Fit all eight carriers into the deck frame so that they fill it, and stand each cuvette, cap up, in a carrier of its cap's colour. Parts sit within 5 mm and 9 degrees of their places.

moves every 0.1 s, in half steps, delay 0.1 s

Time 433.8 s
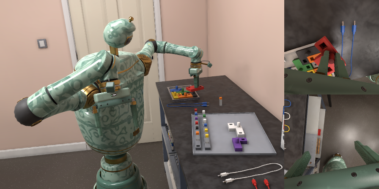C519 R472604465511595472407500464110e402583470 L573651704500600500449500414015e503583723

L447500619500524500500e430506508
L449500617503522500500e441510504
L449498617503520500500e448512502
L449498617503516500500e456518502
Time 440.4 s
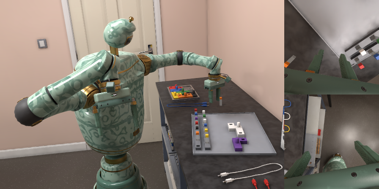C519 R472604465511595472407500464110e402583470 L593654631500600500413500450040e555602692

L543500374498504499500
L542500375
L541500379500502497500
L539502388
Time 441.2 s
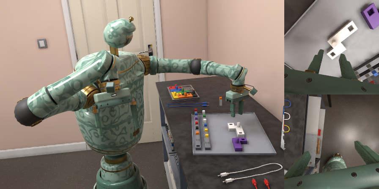C519 R472604465511595472407500464110e402583470 L608658587499600501412499453040e569606647

L507522492498500496500
L503512500
hold
hold
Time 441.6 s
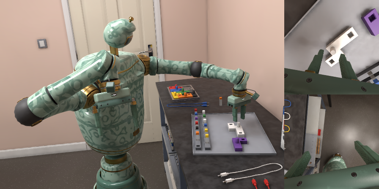C519 R472604465511595472407500464110e402583470 L609662586500600500412500453040e569608646

hold
hold
hold
L500498503
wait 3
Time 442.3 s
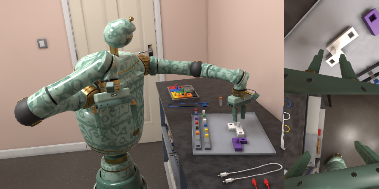C519 R472604465511595472407500464110e402583470 L609662586500600500412500453040e569608647

L498504496
L498514490
L497534492
L498546496
L499536502
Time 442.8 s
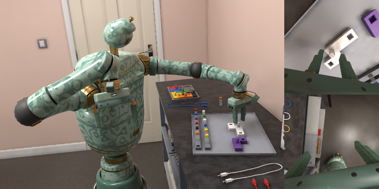C519 R472604465511595472407500464110e402583470 L609666585500600500412500453040e568611645

L500516500500498500460
L500504500
hold
hold
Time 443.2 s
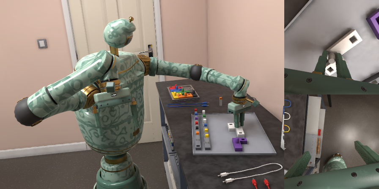C519 R472604465511595472407500464110e402583470 L609670585500600500412500452015e568612644

L499496502
L499480502
L500458503
L498432509500496500500
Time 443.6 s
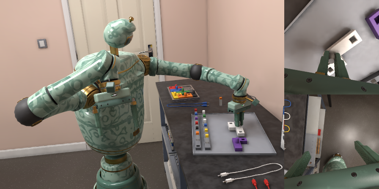C519 R472604465511595472407500464110e402583470 L609666585500600500412500452015e568610645

L494418519500490500500
L485426553500470500500
L476448588500448503500
L471476610500436503500
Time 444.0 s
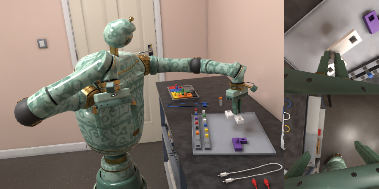C519 R472604465511595472407500464110e402583470 L606652595501600500424501435015e569602657

L469492616500432503500
L467498617500430503500
L467498617500430503500
L467500617500430503500
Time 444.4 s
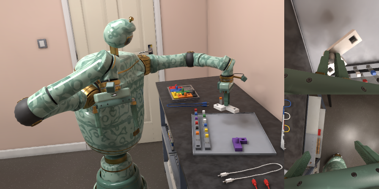C519 R472604465511595472407500464110e402583470 L600651619501600499463500407015e562599681

L467500617500428503500
L469500616500430503500
L469500616502430501500
L469500616502430501500
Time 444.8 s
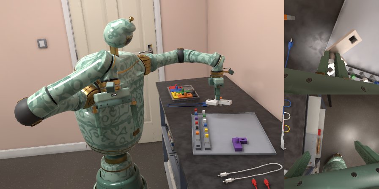C519 R472604465511595472407500464110e402583470 L593651643501600500513500401015e548597700

L469500616502430501500
L470500617500430503500
L470500617500430503500
L469500616500430500500
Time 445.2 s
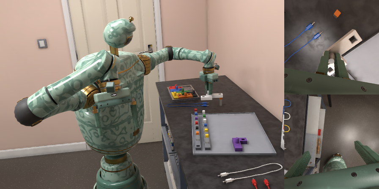C519 R472604465511595472407500464110e402583470 L586651667500600500560500420015e531595714

L470498614501430498500
L470498614502430501500e419494536
L471500615502432501500
L471500613502432501500
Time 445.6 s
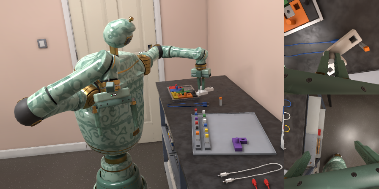C519 R472604465511595472407500464110e402583470 L580651691501600500591500459015e514593721

L470500614502432501500
L471498615500430500500e439492513
L471498615501432498500
L470500614503432500500
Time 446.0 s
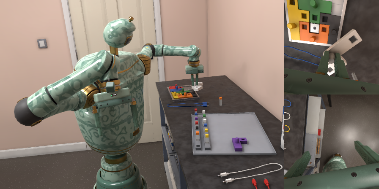C519 R472604465511595472407500464110e402583470 L573651715500600501600500508015e502590724

L470500614502432501500e466488502
L474502610502436501500e477496502
L476510601503440500500e486500501
L481530576503454500500e494506500
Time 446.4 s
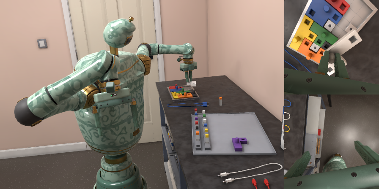C519 R472604465511595472407500464110e402583470 L567652737499600501585500552015e497589724

L486548549503470500500
L494550522501488498500
L499540507
L500522500500500500500
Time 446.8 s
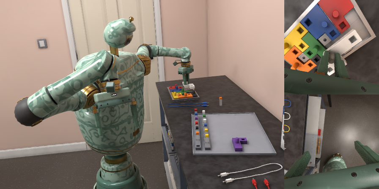C519 R472604465511595472407500464110e402583470 L565661744499600501577500564015e497591725

L500510497
hold
hold
L500498500
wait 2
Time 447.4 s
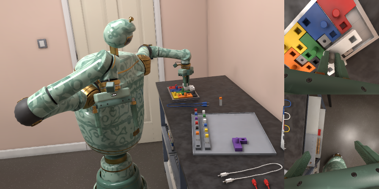C519 R472604465511595472407500464110e402583470 L565663744499600501577500564015e498592725

L502502507
L501506514
L501512511
L499514504
L497512497
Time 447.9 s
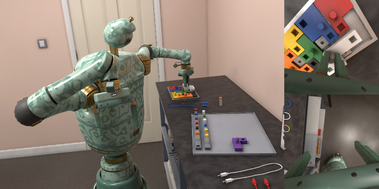C519 R472604465511595472407500464110e402583470 L565665746499600501577500563015e499592724

L494508495
L495508496e492510501
L498512499
L498516499
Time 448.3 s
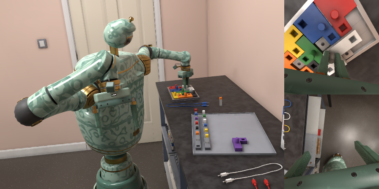C519 R472604465511595472407500464110e402583470 L565667745499600502577499564015e498594725

L498522499
hold
hold
hold
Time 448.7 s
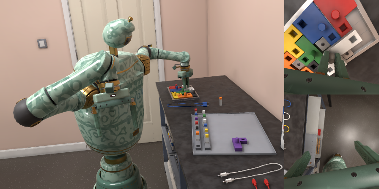C519 R472604465511595472407500464110e402583470 L564667745501600503577497564015e497594725

L498510499
L498498499
L498490499
L500484500
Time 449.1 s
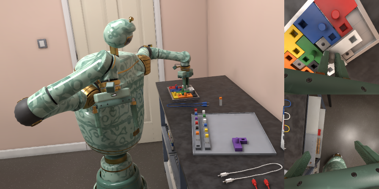C519 R472604466511595472407500464110e402583470 L564666745499600501577500564015e498593725

L498486499
hold
hold
hold
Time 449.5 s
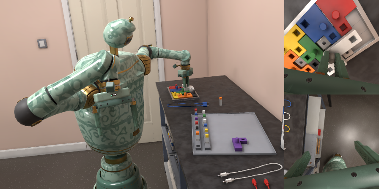C519 R472604465511595472407500464110e402583470 L564665745499600501577500564015e498592725

hold
L500498500
L502500501
L502506501499500504500
L500508500498500506500
L497506500
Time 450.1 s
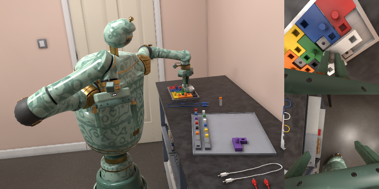C519 R472604465511595472407500464110e402583470 L565666745497600501577502563015e500593724

L496506502
L497510500
L500512500
L500514500
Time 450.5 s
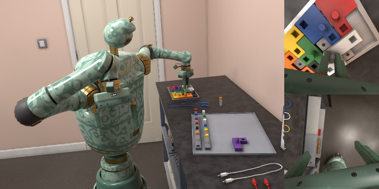C519 R472604465511595472407500464110e402583470 L564667745496600500577503563015e500593724

L500510500
hold
hold
hold
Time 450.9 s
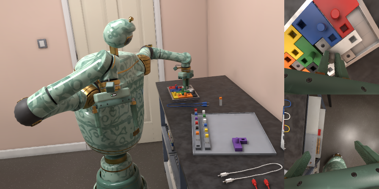C519 R472604465511595472407500464110e402583470 L564669745497600500577502563015e500593724

L500502500500500500516
hold
hold
hold
L498484499
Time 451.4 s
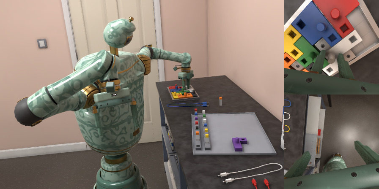C519 R472604465511595472407500464110e402583470 L564669745497600500577502564031e500593724

L498458499e489492501
L502438483500506500500e486486501
L508432451500516500500e489480501
L514444414500526500509e493480499
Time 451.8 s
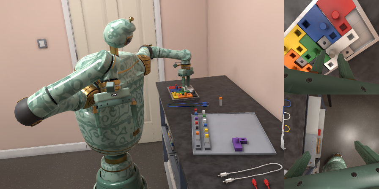C519 R472604465511595472407500464110e402583470 L565660743497600501579502561031e497591725

L519470384499534502500e507486498
L522490371499540502500e521494497
L523498364497542500500e532500496
L521500362497542500500e545504494
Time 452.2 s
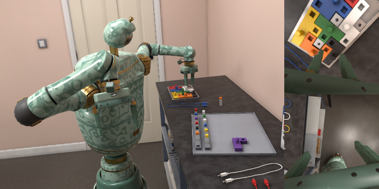C519 R472604465511595472407500464110e402583470 L569654719497600502592502539040e501589724

L520500364497542500500e552506492
L521500362498542499500e568508485
L521500362498542499500e574514482
L522498365497542500500e585514473
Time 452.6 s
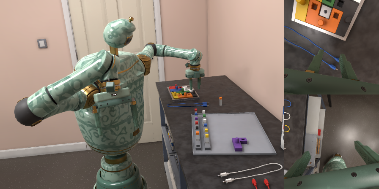C519 R472604465511595472407500464110e402583470 L575655691498600502599501511040e514591721

L520498364497542500500e591518465
L519500365500540500500
L519498365498540499500
L517500367497540500500
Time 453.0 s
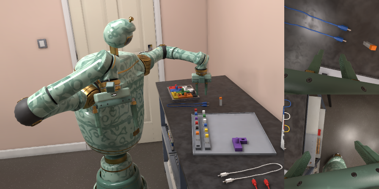C519 R472604465511595472407500464110e402583470 L580654663499600502598502481040e534595712

L519500365497542500500
L519500368498542499500
L517498367498540499500e584518403
L516498366498540499500e576512397
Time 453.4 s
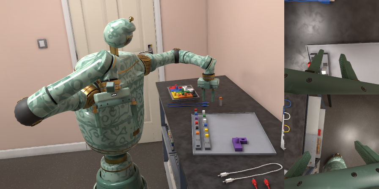C519 R472604465511595472407500464110e402583470 L584655634499600502588502452040e553600695

L516498366498542499500
L516498366498542499500
L517498364497542497500
L516500366497540497500
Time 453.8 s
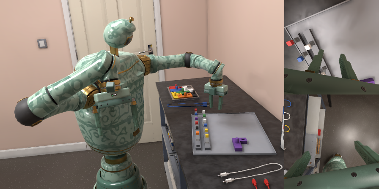C519 R472604465511595472407500464110e402583470 L588654606499600502570502429040e566602670

L516500366498540499500
L516498368498540499500
L516498366497542497500
L515500370497540497500
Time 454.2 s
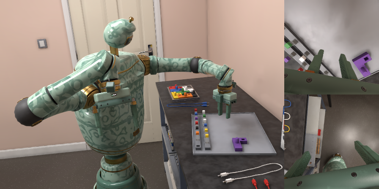C519 R472604465511595472407500464110e402583470 L591654578499600502546502411040e569604642

L515504376497536497500
L514512396497532497500
L511522417497526497500
L509528444497518497500
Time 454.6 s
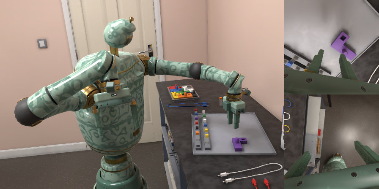C519 R472604465511595472407500464110e402583470 L594656553499600501522501403040e563605616

L506530471
L506522490
L506512500498500499500
hold
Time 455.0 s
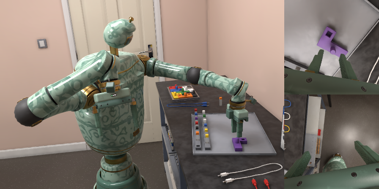C519 R472604465511595472407500464110e402583470 L595661547500600500517500401040e560607611

hold
hold
L503504500
L506514500
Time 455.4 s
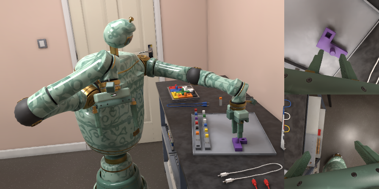C519 R472604465511595472407500464110e402583470 L595662547500600500516500401040e560607611

L504532498
L500546500
L500536500
L502516501498500499460
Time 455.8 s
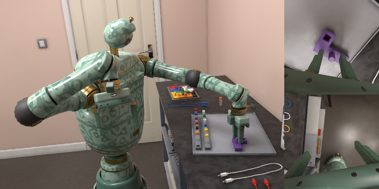C519 R472604465511595472407500464110e402583470 L595670547500600500516500401040e559611609

L500502500
hold
hold
L499496502
L499478502
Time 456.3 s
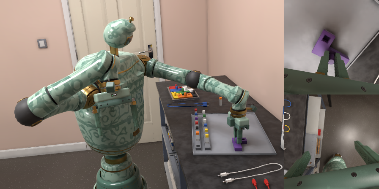C519 R472604465511595472407500464110e402583470 L596670547500600500516500401015e559611610

L500456503
L499430510500502500500
L496414523502508501500
L490428563502520501500
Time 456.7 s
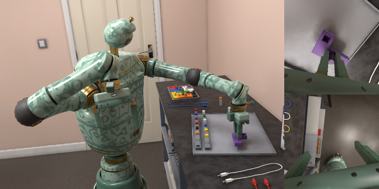C519 R472604465511595472407500464110e402583470 L595660548501600499515499401015e562606614

L484454608502532501500
L481478637502538501500
L480492642502540504500
L479500640502540504500
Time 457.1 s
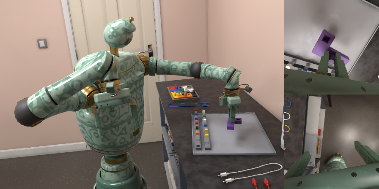C519 R472604465511595472407500464110e402583470 L592651570502600499493499400015e569606642

L477500642503540503500
L477500642503538503500
L479500643502536501500e467506630
L480502642502534501500e455504628
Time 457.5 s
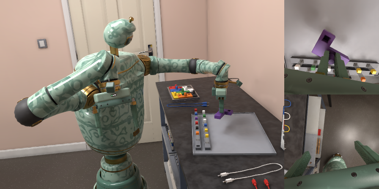C519 R472604465511595472407500464110e402583470 L588651599501600499465500406015e565607671

L480500642502534501500
L480502642503532503500
L480500642502530501500
L480500642502530501500
